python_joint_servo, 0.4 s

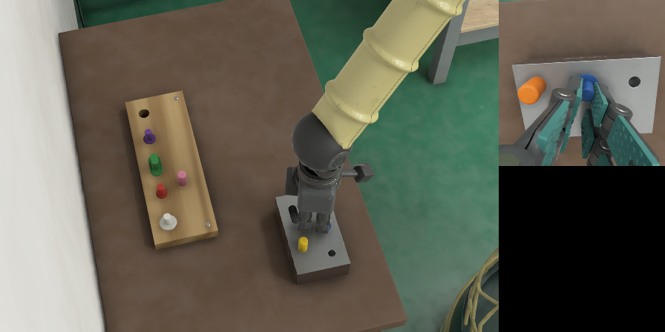R joints 146 -12 28 109 -11 -36 39, 629 97 888, 0 0 -100, 0 100 0, 12. Torso joints 538. Camera 632 761 2097, 8 -53 -85, -99 -13 -2
arm.servo_j([2.544, -0.215, 0.494, 1.894, -0.190, -0.635, 0.674])
arm.gripper.move(0.012)
torso.move(0.538)

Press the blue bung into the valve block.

arm.servo_j([2.531, -0.222, 0.489, 1.893, -0.191, -0.622, 0.675])
arm.gripper.move(0.000)
